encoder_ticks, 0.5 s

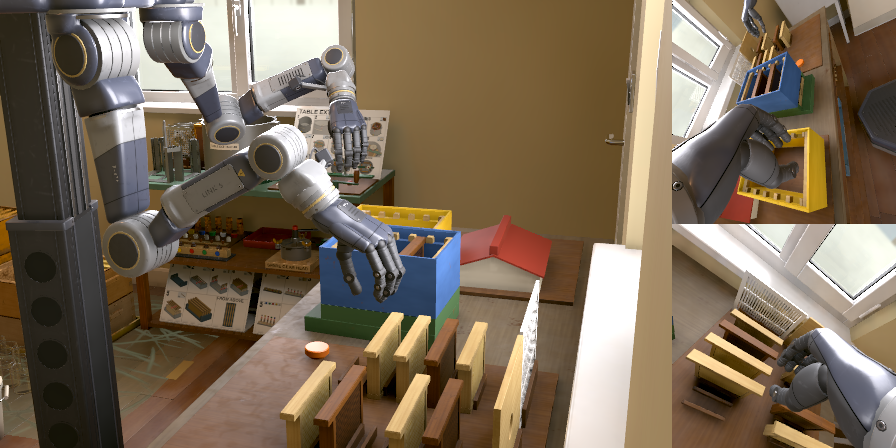R joints 24 14 -4 105 7 -79 -2, 498 -318 194, 7 5 -100, 97 -25 5, 28, tips 15 25 125, 21 69 126, 4 68 126, -13 69 122, -27 71 109. L joints 75 49 -62 92 84 -102 -69, 405 311 242, 0 -1 -100, -22 98 -1, 29, tips 15 -25 124, 21 -69 126, 4 -69 126, -12 -69 121, -28 -71 109. Torso joints 726. Base. Camera 550 -1387 605, -9 95 -28, 100 9 -2
2318,2210,1999,3239,2130,1149,2024,28,15,25,125,21,69,126,4,68,126,-13,69,122,-27,71,109,2906,2606,1341,3097,3002,893,1266,29,15,-25,124,21,-69,126,4,-69,126,-12,-69,121,-28,-71,109,726,0,0,2048

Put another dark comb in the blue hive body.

2464,2231,2040,3152,2242,1179,1839,28,15,25,125,21,69,126,4,68,126,-13,69,122,-27,71,109,2905,2607,1342,3098,3003,892,1267,29,15,-25,124,21,-69,126,4,-69,126,-12,-69,122,-28,-71,109,726,0,0,2048
